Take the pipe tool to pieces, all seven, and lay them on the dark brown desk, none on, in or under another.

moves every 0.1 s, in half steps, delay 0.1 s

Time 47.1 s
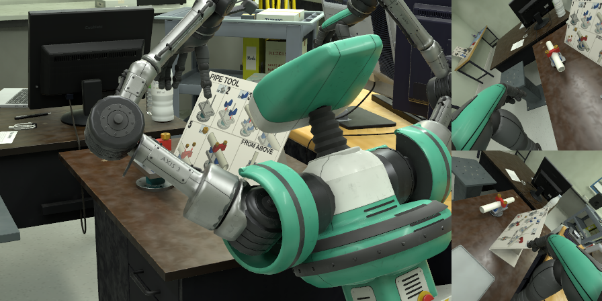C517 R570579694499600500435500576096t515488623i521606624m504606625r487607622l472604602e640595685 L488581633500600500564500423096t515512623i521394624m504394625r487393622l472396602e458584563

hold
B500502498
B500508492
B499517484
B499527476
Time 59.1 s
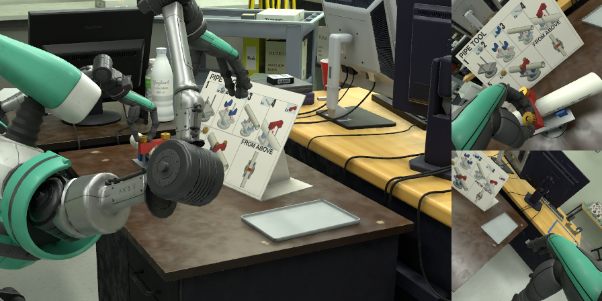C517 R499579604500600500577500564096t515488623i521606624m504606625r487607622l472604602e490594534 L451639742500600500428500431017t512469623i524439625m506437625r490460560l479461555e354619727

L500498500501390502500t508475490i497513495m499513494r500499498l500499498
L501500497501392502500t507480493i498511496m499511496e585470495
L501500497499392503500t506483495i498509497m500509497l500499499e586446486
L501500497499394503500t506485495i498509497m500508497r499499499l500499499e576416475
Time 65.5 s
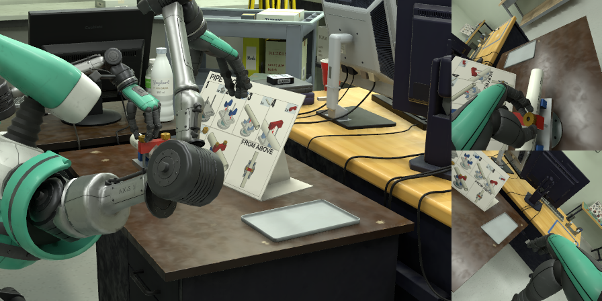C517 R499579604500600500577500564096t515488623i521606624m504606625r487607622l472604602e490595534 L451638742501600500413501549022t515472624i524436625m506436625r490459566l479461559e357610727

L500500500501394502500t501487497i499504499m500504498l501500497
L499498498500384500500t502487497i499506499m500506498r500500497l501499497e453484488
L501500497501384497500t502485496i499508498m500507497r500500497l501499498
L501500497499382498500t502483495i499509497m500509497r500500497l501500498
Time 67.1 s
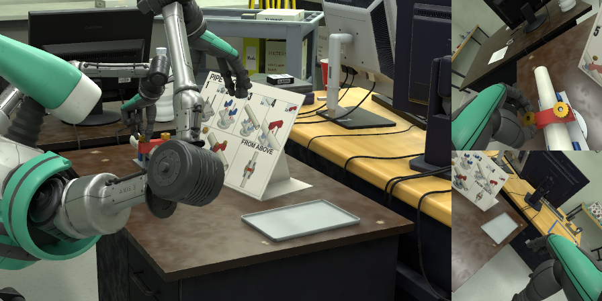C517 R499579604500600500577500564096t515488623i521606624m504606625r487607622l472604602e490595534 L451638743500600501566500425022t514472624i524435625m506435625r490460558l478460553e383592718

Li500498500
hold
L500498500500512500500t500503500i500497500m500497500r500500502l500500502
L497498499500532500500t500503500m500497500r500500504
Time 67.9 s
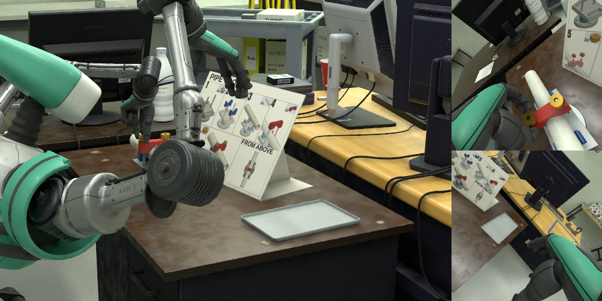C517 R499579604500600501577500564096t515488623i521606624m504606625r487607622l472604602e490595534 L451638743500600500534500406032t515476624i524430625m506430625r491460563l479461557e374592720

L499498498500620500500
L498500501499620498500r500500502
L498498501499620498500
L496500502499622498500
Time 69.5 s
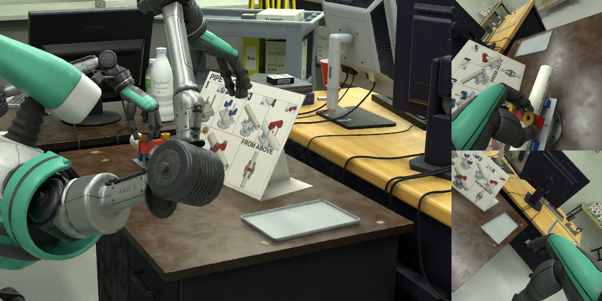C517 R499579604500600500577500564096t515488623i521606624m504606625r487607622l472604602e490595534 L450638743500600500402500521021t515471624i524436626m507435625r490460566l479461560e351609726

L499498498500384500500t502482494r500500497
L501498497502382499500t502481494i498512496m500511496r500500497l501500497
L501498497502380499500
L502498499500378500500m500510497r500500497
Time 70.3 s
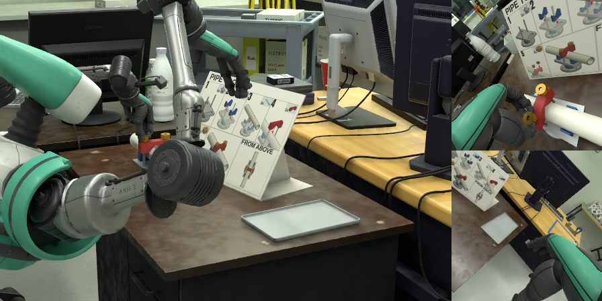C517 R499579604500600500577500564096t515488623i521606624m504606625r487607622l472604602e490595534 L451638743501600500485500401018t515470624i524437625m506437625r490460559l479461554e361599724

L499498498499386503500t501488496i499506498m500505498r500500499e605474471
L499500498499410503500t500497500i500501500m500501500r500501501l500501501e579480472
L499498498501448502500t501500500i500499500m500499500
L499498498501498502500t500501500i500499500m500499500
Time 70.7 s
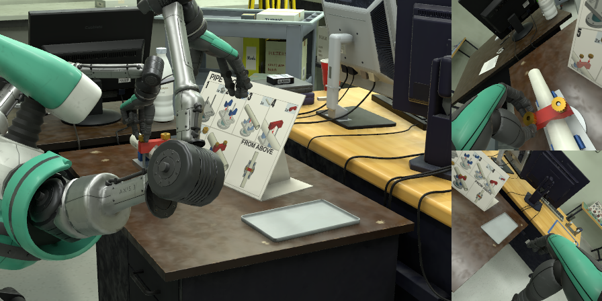C517 R499579604500600500577500564096t515488623i521606624m504606625r487607622l472604602e490595534 L451638743500600500560500420020t515471624i525437625m506437625r490460558l479461553e382593718

L499500498500544500500t500501500i500498500m500498500
L499500498498586501500t500502500i500498500m500498500e427498517
L499498498498610501500t500506500i499494500m500494500r500500502l500500502
L499498498500620500500t500505500
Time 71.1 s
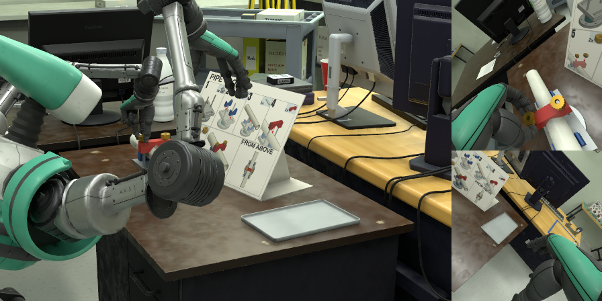C517 R499579604500600501577500564096t515488623i521606624m504606625r487607622l472604602e490595534 L451638743500600500538500407023t515472624i525435626m506434625r490461559l479461553e375593720

L497500499499620498500r500499504l500499504
L498500501499622498500r500499504l501500504
L498498501499622498500
L498498501499622498500l500500502
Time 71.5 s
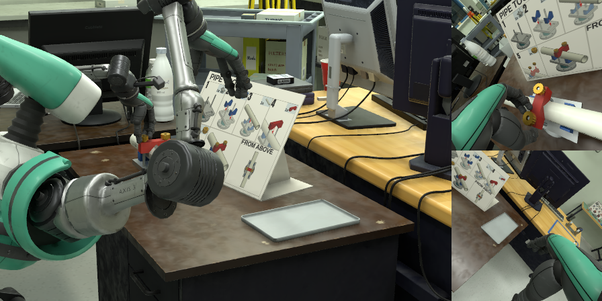C517 R499579604500600501577500564096t515488623i521606624m504606625r487607622l472604602e490595534 L451638742499600500458499409033t515477624i524430626m506429625r491460563l478461557e355600724

L498500501499620498500t500499500i500501500m500501500r500500502l500500501
L499500503499618498500
L499498503499618498500e506516504
L499498503497618499500t501493499i500504499m500503499
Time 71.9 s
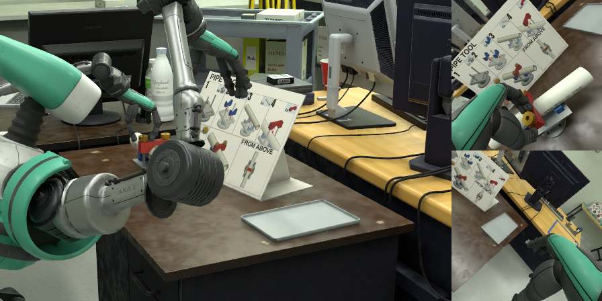C517 R499579604500600501577500564096t515488623i521606624m504606625r487607622l472604602e490595534 L451638742499600501402499480032t515477624i524430626m506430625r491460565l479461559e347609725

L501498502497612497500t500497500i500504500m500503500
L502500499497592497500t500496500i500505500m500505500
L502500499497564497500t500497500i500504500
L499498498499532498500t500496500i500504500m500505500
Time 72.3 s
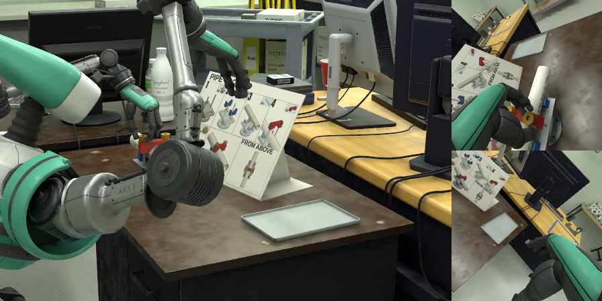C517 R499579604500600500577500564096t515488623i521606624m504606625r487607622l472604602e490595534 L450638743500600500410500543024t515473624i524434625m506433625r491460566l479461559e355610726

L499498498t500499500i500501500m500501500
Lt500492498i499504499m500503499r499500499l500500499
Lt501484495i499508497m500507497r500500497l500500497
Lt501486496i499507498m500506497l501500497
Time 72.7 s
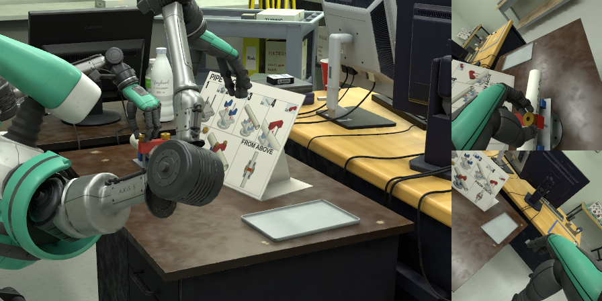C517 R499579604500600501577500564096t515488623i521606624m504606625r487607622l472604602e490595534 L450638742501600500416501555021t515471624i524436626m506436625r490460566l479461559e358610727

L500498500501486502500t501485496i499508498m500507497r500500497
L500498500501464502500m500507497r500500497l501499498e468492497
L498498501500432500500l501499498
L498498501500402500500t502484495r500500497l500500498
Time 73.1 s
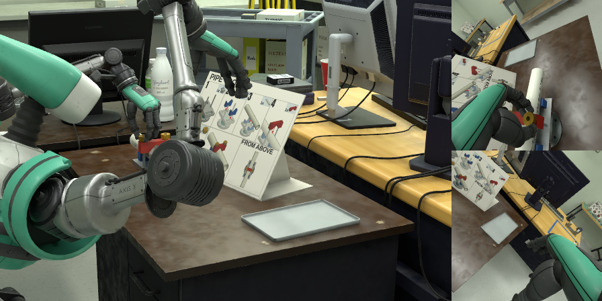C517 R499579604500600500577500564096t515488623i521606624m504606625r487607622l472604602e490595534 L451638742500600500411500546018t515470624i524438625m506437625r490460562l479461556e356610726

L500498500500386500500t502483495i499508497m499508497r500500497l500500498
L499500498500384500500t502482494i498510497m499509497l500500498e469480490
L499500498500382500500t502480493m499510496r500499498l500499498
L499500498502380499500i498510497
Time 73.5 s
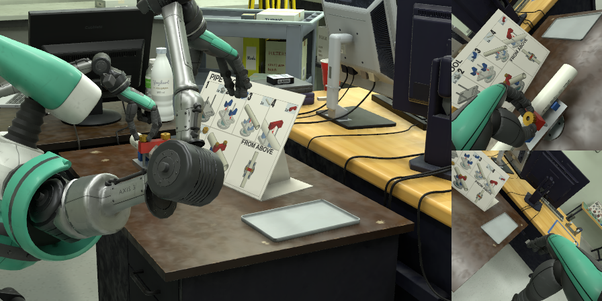C517 R499579604500600500577500564096t515488623i521606624m504606625r487607622l472604602e490595534 L451638742499600500403499476018t515469624i524438625m506436625r491460559l479460553e346608725

L502500499502378499500r499499499l500499499
L503498501500378500500t503481494i498511496r499499499l500499499e570454495
L501498502501378502500
L501498502501378502500e605454484
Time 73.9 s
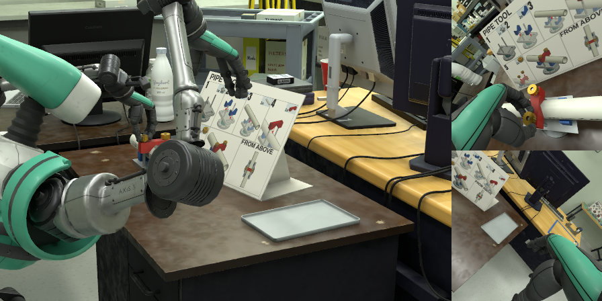C517 R499579604500600500577500564096t515488623i521606624m504606625r487607622l472604602e490595534 L451638742501600500452500412017t515469624i524438625m506436625r490459557l479459552e353601724

L500500500501378502500i498510497r500499499l500499499
L500500500499378503500m500508497e611476475
L499500498499394503500t501490498i499504499m500504499e595478471
L499500498499418503500t500499500i500500499m500500501r500501501l500501501e570478471
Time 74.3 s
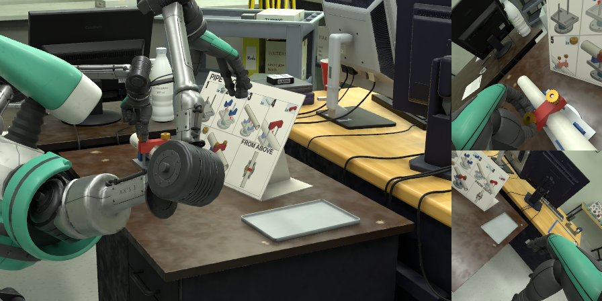C517 R499579604500600500577500564096t515488623i521606624m504606625r487607622l472604602e490595534 L451638743501600500532500405018t515470624i524438625m506437625r490458556l478458551e373595721

L499500498499464503500t500501500i500499500m500499500
L499500498499512503500t500501500i500499500m500499500
L499500498500560500500t500502500i500498500m500498499
L499500498499594498500t500503500i500497500m500497500e417504521
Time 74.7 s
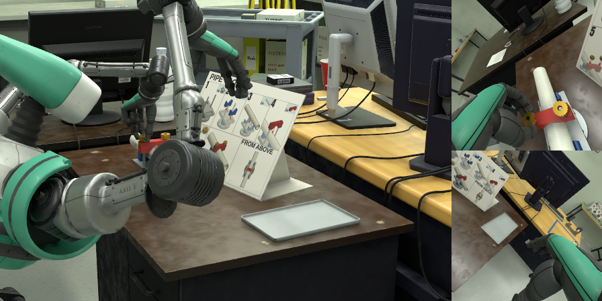C517 R499579604500600501577500564096t515488623i521606624m504606625r487607622l472604602e490595534 L451638743499600500559501419021t515472625i524436625m506436625r490459557l478459552e381592718

L497500499499614498500t500506500i500494500m500493500r500500503l501501502
L497500499500620500500l501501504e394540527
L498498501500622500500t500503500m500497500r500501503l500501503
L499498503500622500500r500501506l501502503
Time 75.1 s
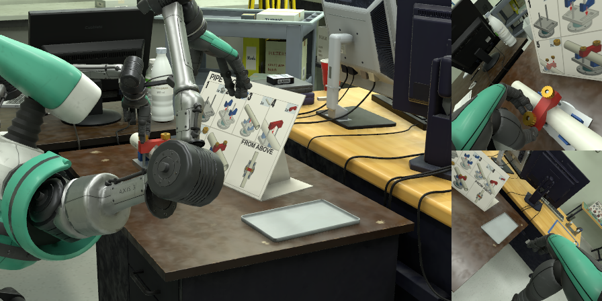C517 R499579604500600501577500564096t515488623i521606624m504606625r487607622l472604602e490595534 L451638742500600500481500402033t515477625i524430625m506429625r490459560l478460554e359598723

L499498503499620498500l501502503
L498498501499620498500t500499500i500501500m501501500r500500504
L498498501499620498500e461534502
L498498501499618498500r500499501l500499501
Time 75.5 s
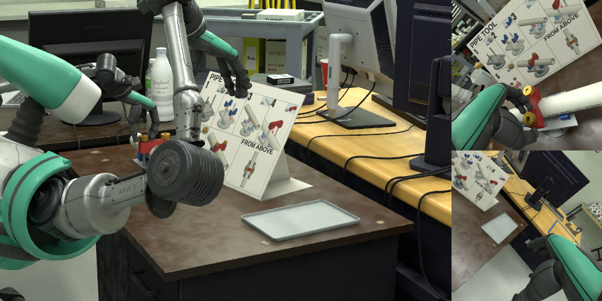C517 R499579604500600501577500564096t515488623i521606624m504606625r487607622l472604602e490595534 L451638742499600500421499439033t515478625i524430625m506429625r490460565l479462558e348606724

L499498503497616499500t500497500l500499502
L499498503497618499500t501490498i499504499m499504499r500500499l500499500e542512510
L501498502497608497500t500495500i500505500m500505500r500500501l500500501
L502498499497584497500t500496500
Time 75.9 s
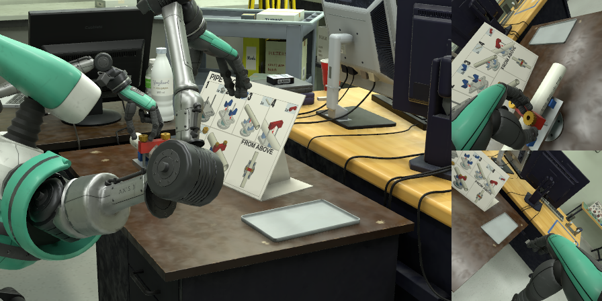C517 R499579604500600501577500564096t515488623i521606624m504606625r487607622l472604602e490595534 L450638743499600501401499516028t515474624i524431625m507430625r490460566l479461559e350609726

Lt499503501i500503501m500504501r500500501
L500500500498494501500t500501500i499500500m500499500e493492499
L498500501500446500500t500492498i499503499m500503499r500500499l500499499
L497500499500408500500t501483495i499507498m500506497r500500497l501500497
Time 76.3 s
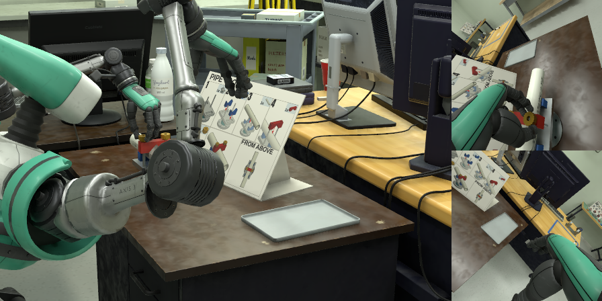C517 R499579604500600500577500564096t515488623i521606624m504606625r487607622l472604602e490595534 L451638743500600500412500547023t515473625i524435626m506435625r490460566l479461560e356609726

L499498498500388500500t502479493i499510497m499509496
L501496497500384500500r500500497l501499497
L501496497500382500500t503481494i499511497m499509497r500500497l501499497e488478492
L501496497502380499500r500500497
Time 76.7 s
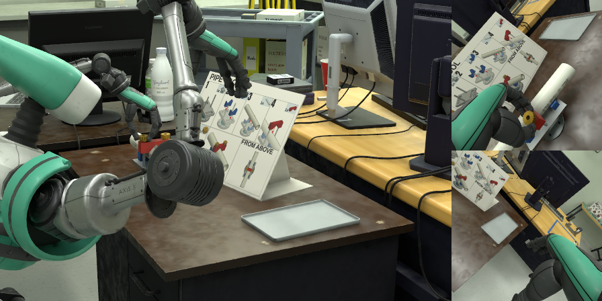C517 R499579604500600500577500564096t515488623i521606624m504606625r487607622l472604602e490595534 L450638743499600500402499480018t514469624i524436625m506436624r490460563l479461557e346608725

L502496499502380499500r500500497l500500498
L502496499500378500500i498510497r500500497l500500498
L502498499501378502500
L502498499501378502500r500499497l500499498
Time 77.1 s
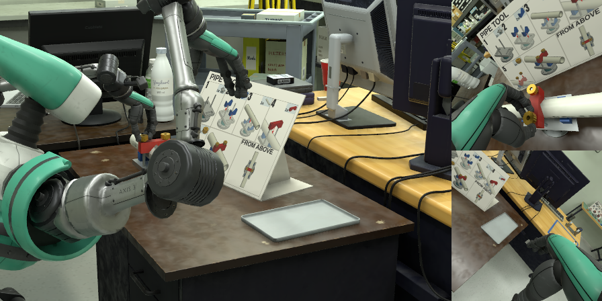C517 R499579604500600500577500564096t515488623i521606624m504606625r487607622l472604602e490595534 L451638742501600499448500415018t514469624i524437625m506437625r490460560l479460554e352602724

L502498499501378502500e609458480
L502498499501378502500
L502498499500388504500t502489497i499505498m500504498e604474469
L500498500499412503500t500499500i500501500m500501500r500501501l500501501e579480472
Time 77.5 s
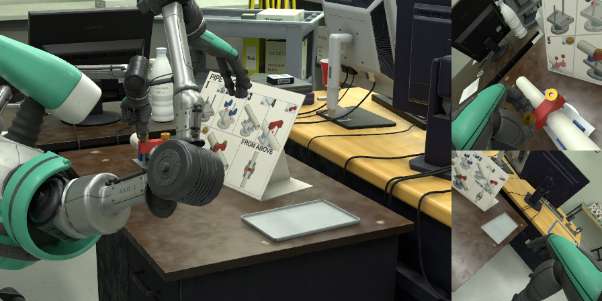C517 R499579604500600501577500564096t515488623i521606624m504606625r487607622l472604602e490594534 L451638743501600500528500404018t514469624i524437625m506437625r491459557l479459552e372595721

L499498498499444503500t500501500i500499500m500499500
L497498499499472503500t501501500i500498500m500499500
Lt501501500i500497500m500498500
Lt501502500i500497500m500497500
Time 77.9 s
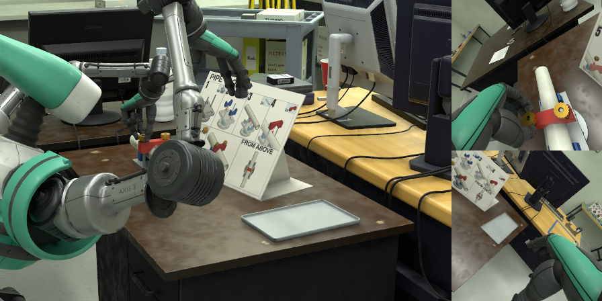C517 R499579604500600501577500564096t515488623i521606624m504606625r487607622l472604602e490595534 L451638743500600501566501425022t513472624i524435625m506435625r491460558l478460553e383593718

Lt501503500i500497500
L499498498500502500500t501501500i500499500m500499500
L499498498500520500500t501504500i500497500m500497500r500500502l500500502
L499498498499542498500r500501503l500501504e462492508
